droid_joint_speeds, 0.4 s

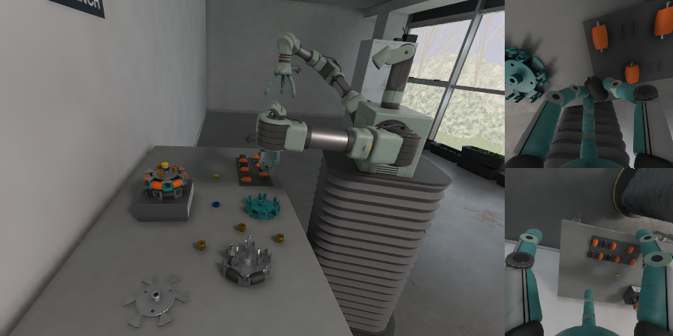R joints 140 51 -113 84 -117 142 66, 450 -371 365, 0 0 -100, 0 100 0, 142, tips 0 -82 147, 71 41 147, -71 41 147. L joints 92 15 -89 105 -128 115 -3, 448 18 93, 5 5 -100, 57 -82 -2, 16, tips 0 32 146, 6 -5 145, -7 -4 144. Torso joints 336. Base. Camera 343 962 513, 15 -90 -41, -98 -20 7

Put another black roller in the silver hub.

[0.00, 0.00, 0.00, 0.00, 0.00, 0.00, 0.00, 0.00, 0.000, 0.000, 0.000, 0.000, 0.000, 0.000, 0.000, 0.000, 0.000, 0.05, 0.69, 0.01, 0.62, -0.13, 0.21, 0.45, 0.99, 0.000, 0.000, 0.000, 0.000, 0.000, 0.000, 0.000, 0.000, 0.000, 0.002, 0.000, 0.000, 0.000]
